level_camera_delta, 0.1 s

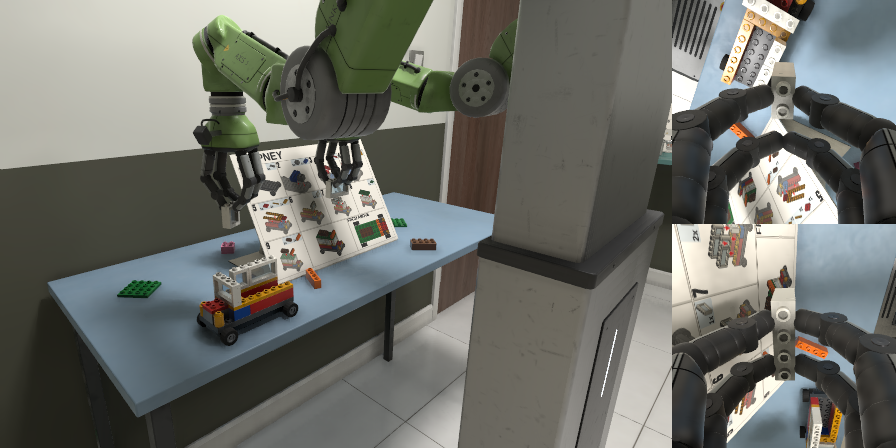R 3 209 968, -3 100 4, 73 5 -69, 10, tips 19 -12 146, 18 13 146, -18 13 146, -18 -12 146. L -179 197 736, 0 100 -1, -94 0 33, 11, tips 18 12 147, 18 -15 146, -18 -7 144, -18 7 144. Base. Camera 413, 0 31 95, 100 0 0

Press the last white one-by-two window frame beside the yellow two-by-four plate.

R499519486500501500490t500516492i500475487m500475487r500523489 L516517486500517500489t500493497i500509497m500502499r500498499 B500500500
